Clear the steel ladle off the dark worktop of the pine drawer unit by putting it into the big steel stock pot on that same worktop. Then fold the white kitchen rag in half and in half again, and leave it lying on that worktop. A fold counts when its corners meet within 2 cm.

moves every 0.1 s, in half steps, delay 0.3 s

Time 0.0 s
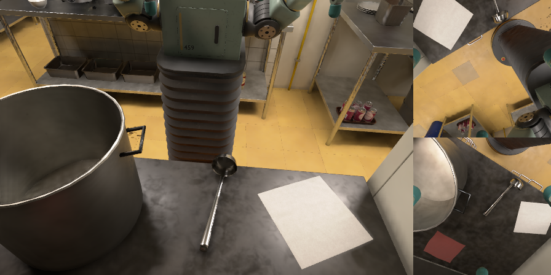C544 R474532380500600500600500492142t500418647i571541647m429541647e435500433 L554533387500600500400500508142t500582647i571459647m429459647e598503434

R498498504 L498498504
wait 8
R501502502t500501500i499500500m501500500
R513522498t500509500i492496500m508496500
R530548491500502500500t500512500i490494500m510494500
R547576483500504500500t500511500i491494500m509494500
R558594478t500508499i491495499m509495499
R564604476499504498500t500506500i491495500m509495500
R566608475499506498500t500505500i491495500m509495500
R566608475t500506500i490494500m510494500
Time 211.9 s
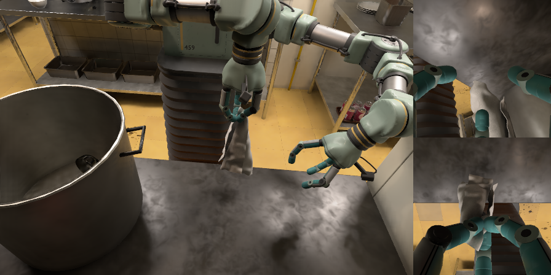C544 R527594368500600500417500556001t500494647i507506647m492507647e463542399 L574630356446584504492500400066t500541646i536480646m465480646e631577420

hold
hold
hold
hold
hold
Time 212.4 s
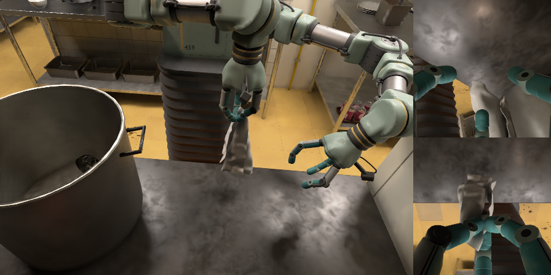C544 R527594368500600500417500556001t500494647i507506647m492507647e463542399 L574630356446584504492500400066t500541646i536480646m465480646e631577420

hold
L485496506511496502500t500498500i498501500m502501500
L472494505521492505500t500489500i491505500m509505500
L457494506531488505500t500488500i490506500m510506500
L452494505536486506500t500488500i490506500m510506500
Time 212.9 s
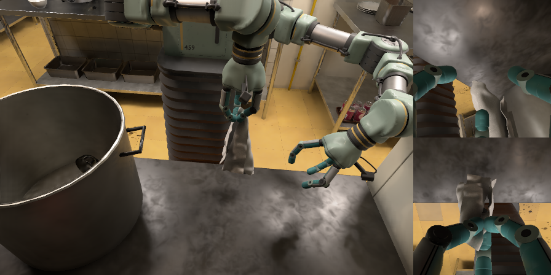C544 R527594368500600500417500556001t500494647i507506647m492507647e463542399 L574630356446584505492501400066t500541646i536480646m465480646e631577420

L449494507540486508500t500497499i496502499m503502499
L449494507540484508500t500488496i484509494m515509494
L449494507540484508500t500499500i498501500m501501500
L449494507539484509500t500490497i488507495m512507495
L447494509539486509500t500503502i504498503m496497503
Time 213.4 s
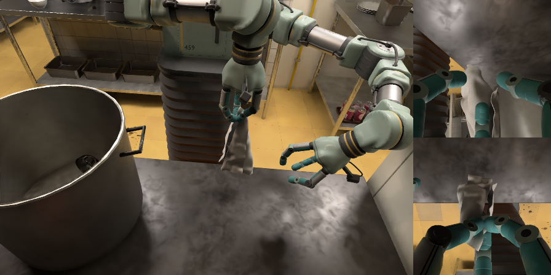C544 R527594368500600500417500556001t500494647i507506647m492507647e463542399 L565630357440578520501526403040t500528646i524486646m476486646e625578412

L447494509539486509500t500494499i493504498m507504498
L450494509540486508500t500505502i506496503m494496503
L451494508537486508500i505497502
L456494507535486507500t500505502
L461496508529488506500
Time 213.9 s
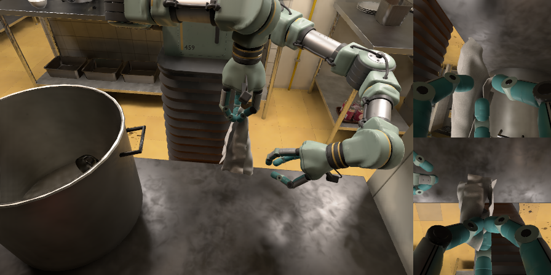C544 R527594368500600500417500556001t500494647i507506647m492507647e463542399 L554629358432565535509555417022t500520645i516491644m484491644e617581405

L470496507524490505500
L477496506517494503500m500500501
hold
hold
hold
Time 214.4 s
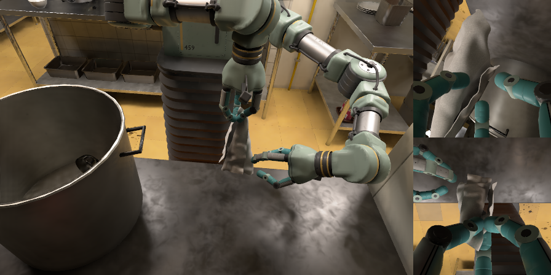C544 R527594368500600500417500556001t500494647i507506647m492507647e463542399 L545628359425552542513573433034t500525647i522487646m478487646e611585401

hold
L482506506
L469514508
L458520510
L455520510
L455520510
L458518510
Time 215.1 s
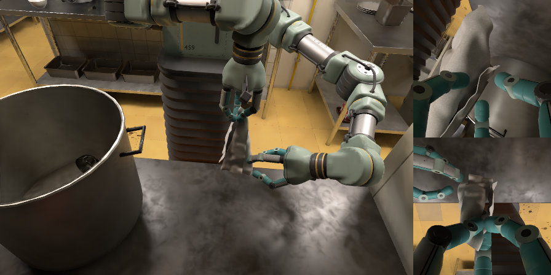C544 R527594368500600500417500556001t500494647i507506647m492507647e463542399 L542629359425550543513575435034t500525647i522487646m479487647e609587400

L465516510
L471512508
L484506504
hold
hold
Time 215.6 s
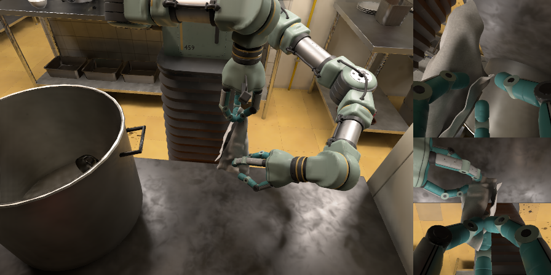C544 R527594368500600500417500556001t500494647i507506647m492507647e463542399 L533634361425550543513575435034t500525647i522487646m479487647e606591399

hold
hold
hold
hold
hold
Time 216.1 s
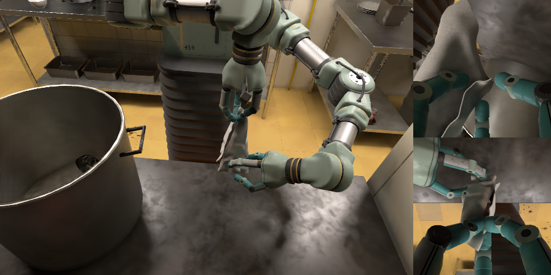C544 R527594368500600500417500556001t500494647i507506647m492507647e463542399 L531635361425550543513575435034t500525647i522487646m479487647e605592398

hold
hold
hold
hold
hold
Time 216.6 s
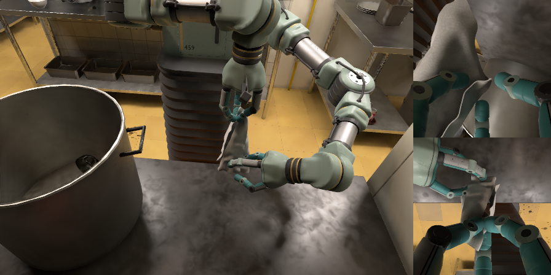C544 R527594368500600500417500556001t500494647i507506647m492507647e463542399 L531635361425550543513575435034t500525647i522487646m479487647e605592398

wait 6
L496496505t500494500i496502500m505503500
hold
L495496506t500494500i496502500m505503500
Lt500494500i496502500m505503500
L497498507t500494500i496502500m505503500
L497498507t500494499i496503500m505503499
Lt500494499i496503500m505503499
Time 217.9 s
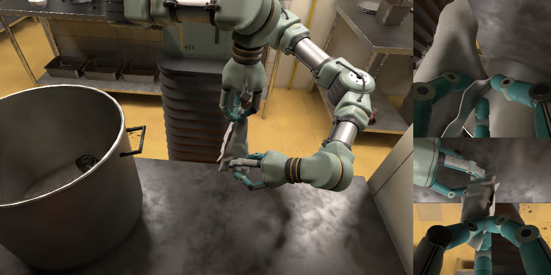C544 R527594368500600500417500556001t500494647i507506647m492507647e463542399 L531635361425550543513575435024t500519647i518489646m483490647e606592399

L495496506t500495500i496503500m505503500
Lt500496500i496502500
Lt500496500i496502500m504503500
Lt500495500i496502500m505503500
Li496503500m505503500
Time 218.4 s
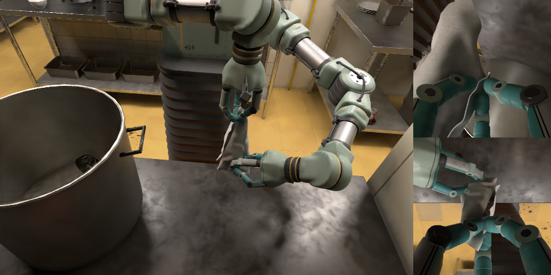C544 R527594368500600500417500556001t500494647i507506647m492507647e463542399 L531635362425550543513575435008t500510646i513493647m490494647e606592399

Lt500495500i495503500m506503500
Lt500494499i494504499m506504499
Lt500493499i495503498
Lt500485492i482511488m519511487
Lt500474482i468519474m532519472
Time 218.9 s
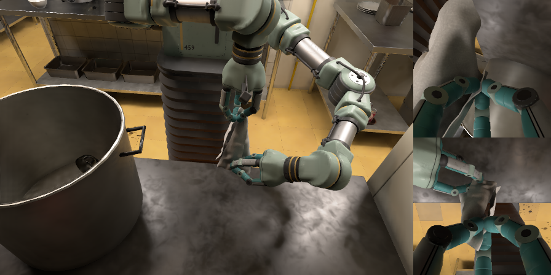C544 R527594368500600500417500556001t500494647i507506647m492507647e463542399 L530635362425550543513575435001t500507648i510494648m494496648e606592399

Lt500466474i460524461m541524458
hold
Lt500467475
Lm540523459
Li461523462m540523459
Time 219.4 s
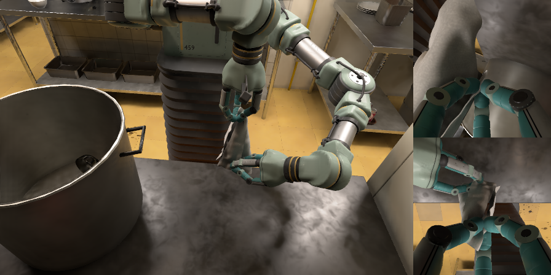C544 R527594368500600500417500556001t500494647i507506647m492507647e463542399 L530635362425550543513575435000t500505648i509494648m495496649e606592399

hold
hold
hold
hold
hold
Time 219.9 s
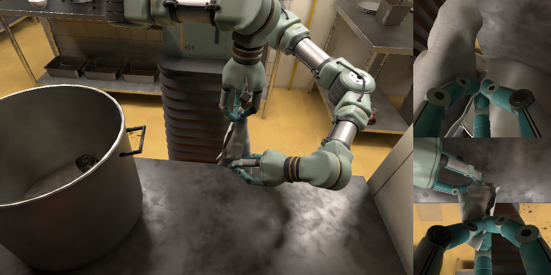C544 R527594368500600500417500556001t500494647i507506647m492507647e463542399 L530635362425550543513575435000t500505648i508494648m495497649e606592399

hold
L501496504
L515492504498496494500
L532486504495492486500
L551478505494488477500
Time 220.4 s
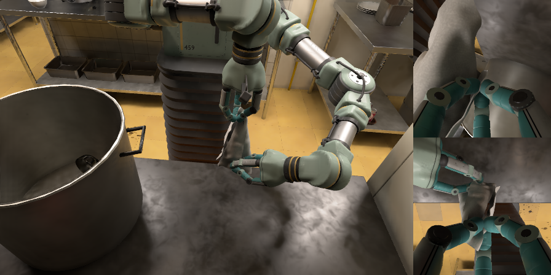C544 R527594368500600500417500556001t500494647i507506647m492507647e463542399 L530635362425550543513575435000t500505648i508494648m495497649e606592399

R498496504 L562472507492488471500
L566468507491486470500
L566464507491486470500
R495498504 L563460506489486468500
L561458506489486468500
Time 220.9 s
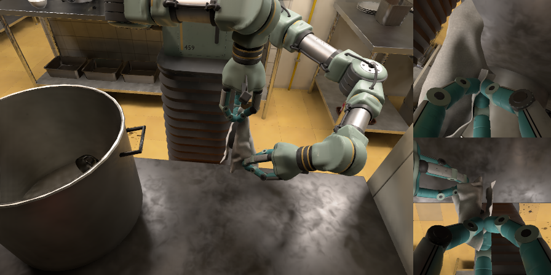C544 R527594368500600500417500556001t500494647i507506647m492507647e463542399 L540632362430562535528569434000t500505648i508494648m495497649e613586403

L556454506491486467500
L555450507491486467500
L550444508491486467500
L546440509489486468500
L541436510489486468500
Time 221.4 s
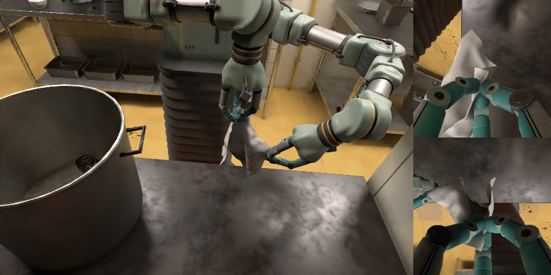C544 R527594368500600500417500556001t500494647i507506647m492507647e463542399 L555624362444580523551555433000t500504648i508494648m495496649e623575410

L537434510489486468500
L531430509491486467500
L526428509492486469500
L520430508491486470500
L517436507490488473500
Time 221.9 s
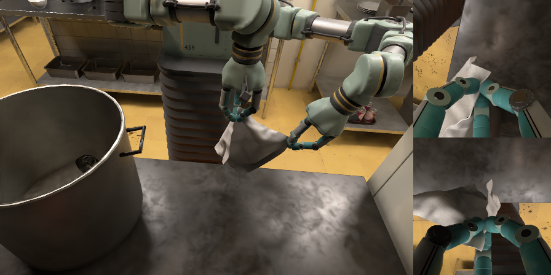C544 R527594368500600500417500556001t500494647i507506647m492507647e463542399 L566611364464593511570534437000t500504648i508494648m495496649e627564415

L515448507494490477500
L509458506496492484500
L504476505
hold
L500496503
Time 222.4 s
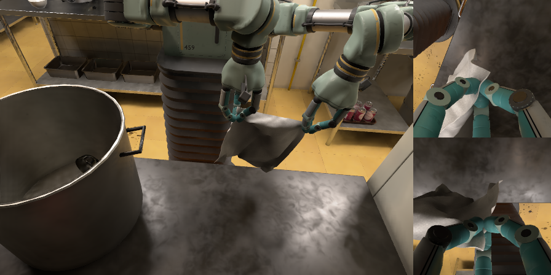C544 R527594368500600500417500556001t500494647i507506647m492507647e463542399 L572598365483599502581515443000t500504648i508494648m495496649e625552417

hold
L498496504
hold
hold
hold
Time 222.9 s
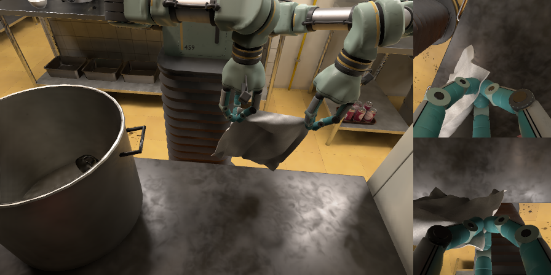C544 R527594368500600500417500556001t500494647i507506647m492507647e463542399 L572596364486599501582513444000t500504648i508494648m495496649e625550417

hold
hold
hold
hold
hold
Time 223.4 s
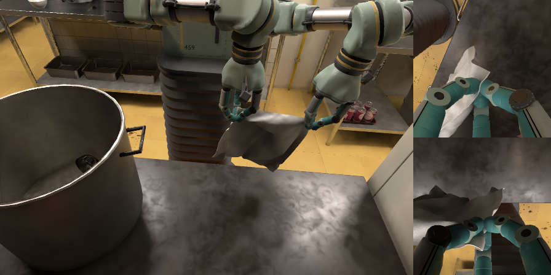C544 R527594368500600500417500556001t500494647i507506647m492507647e463542399 L572596365486599501582513444000t500504648i508494648m495496649e625550417

hold
hold
hold
hold
hold
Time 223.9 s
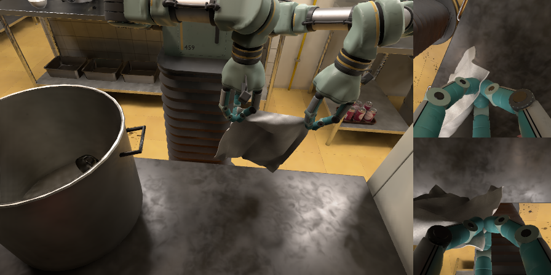C544 R527594368500600500417500556001t500494647i507506647m492507647e463542399 L572596365486599501582513444000t500504648i508494648m495496649e625550417

hold
hold
hold
hold
hold
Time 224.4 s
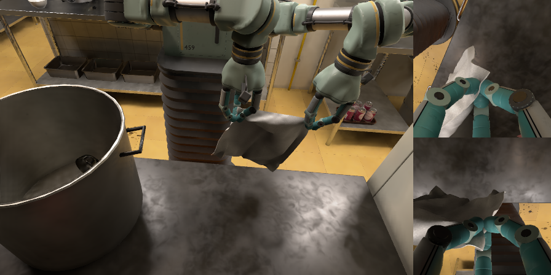C544 R527594368500600500417500556001t500494647i507506647m492507647e463542399 L572596365486599501582513444000t500504648i508494648m495496649e625550417

hold
hold
hold
hold
hold
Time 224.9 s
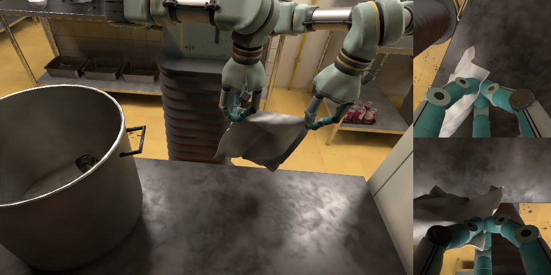C544 R527594368500600500417500556001t500494647i507506647m492507647e463542399 L572596365486599501582513444000t500504648i508494648m495496649e625550417

hold
hold
hold
hold
hold
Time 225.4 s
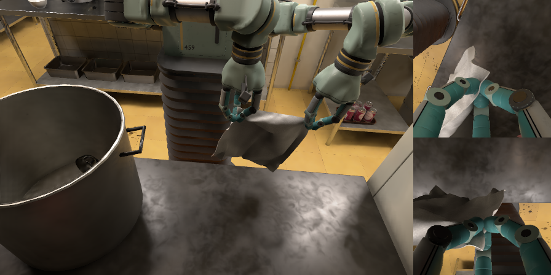C544 R527594368500600500417500556001t500494647i507506647m492507647e463542399 L572596365486599501582513444000t500504648i508494648m495496649e625550417

hold
hold
hold
hold
hold
hold
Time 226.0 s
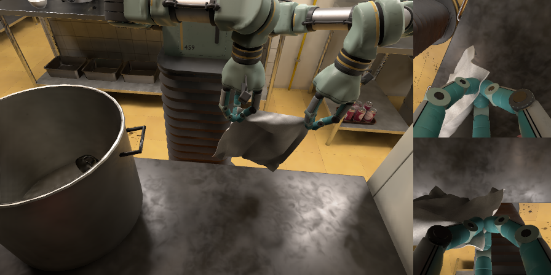C544 R527594368500600500417500556001t500494647i507506647m492507647e463542399 L572596365486599501582513444000t500504648i508494648m495496649e625550417

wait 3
Re505494504
Re507480510
Re511470515
Re512462521
Re515462521
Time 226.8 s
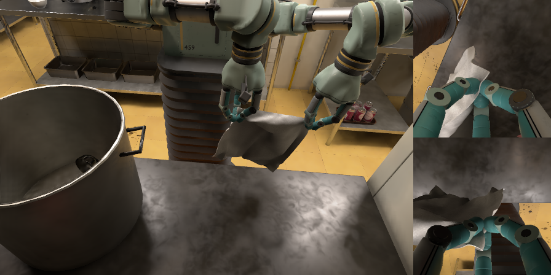C544 R527594368500600500417500556001t500494647i507506647m492507647e463542399 L572596365486599501582513444000t500504648i508494648m495496649e625550417

R497496502499500498500e516468518
Re511482512
hold
hold
hold
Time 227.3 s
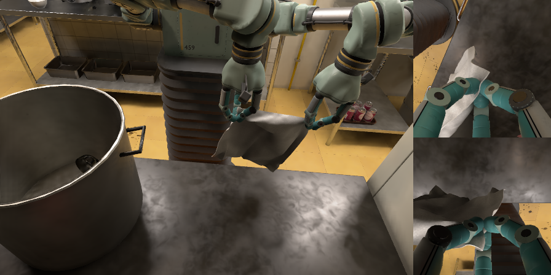C544 R527594368500600500417500556001t500494647i507506647m492507647e465533403 L572596365486599501582513444000t500504648i508494648m495496649e625550417

hold
hold
R496502481493500500500 L495498476493500500500
R492508454486500501500 L493500449486500501500
R487514431478500501500 L489502424480500500500
R485518417474500501500 L489504412477500502500
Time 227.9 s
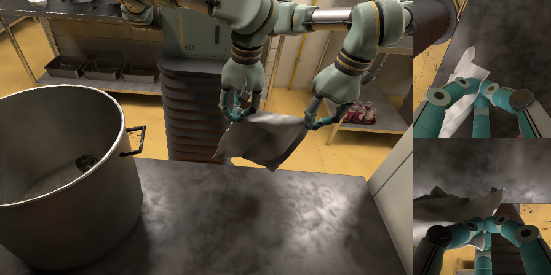C544 R527594368500600500417500556001t500494647i507506647m492507647e465532404 L572596365486599501582513444000t500504648i508494648m495496649e625550417

R485518414472500503500 L487504406474500501500
R484518413471500504500 L487504406474500501500
R485516414471500504500 L488502408474500501500
R485516414471500501500 L488502408474500501500
R487518413471500501500 L489502407472500503500
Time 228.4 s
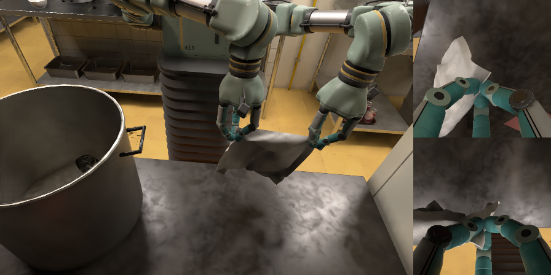C544 R525598353499599485417508556001t500494647i507506647m492507647e467535402 L571597348485598488582505442000t500504648i508494648m495496649e620552412

R486518412471500501500 L488504405472500503500
R484520413471500504500 L488506405472500503500
R485520414470500502500 L489512409471500501500e464526467
R486530422468500503500 L490532431474500501500e479534478
R487544433467498502500 L491556457477498502500
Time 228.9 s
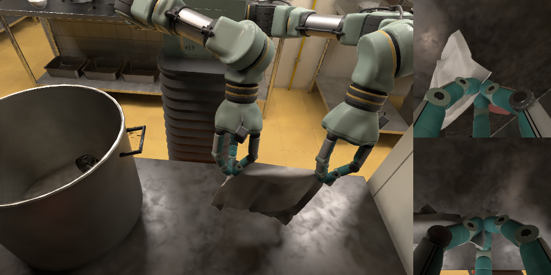C544 R522602331497593464417518553001t500494647i508506647m493507647e470542400 L569598325483594469581495442000t500504648i508494648m495496649e613555404

R490564463477498502500 L496574495
R495576494 L500582527491500501500
R499582523 L503580549
R500582542 L503580559
R500578554 L504576564500500500500
